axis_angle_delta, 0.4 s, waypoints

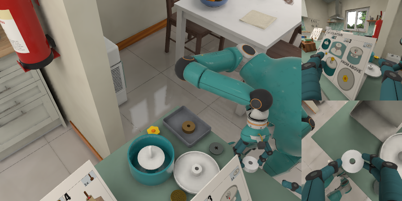R 341 172 939, 15 36 -92, 91 -42 -1, 44, tips 0 -30 145, 12 32 147, -12 31 146. L 421 377 1079, 80 -59 -7, -59 -81 5, 126, tips 0 75 145, 12 -74 147, -12 -74 147. Base. Camera 799 454 1743, -23 -64 -73, -92 39 -5

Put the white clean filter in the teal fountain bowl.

right position: 12.3 -6.8 4.5; rotation: -0.08 0.02 -1.00 9.7; gripper: 2.9; thumb: 0.0 2.9 -1.1; index: 0.0 -2.6 -0.7; middle: 0.0 -2.1 -0.6
left position: 0.0 0.0 0.0
base: 0.0 0.0 0.0
